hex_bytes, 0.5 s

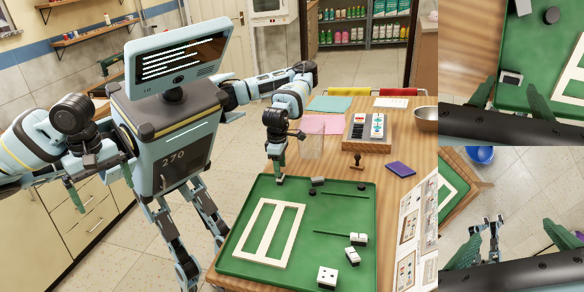R -335 420 612, 0 100 0, -78 0 -62, 110. L 118 688 1020, 1 100 -1, -42 0 -91, 58. Base. Camera 757, -8 48 88, 99 16 0

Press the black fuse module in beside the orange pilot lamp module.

8008008008008008000007F38079047E67F383079A800800800
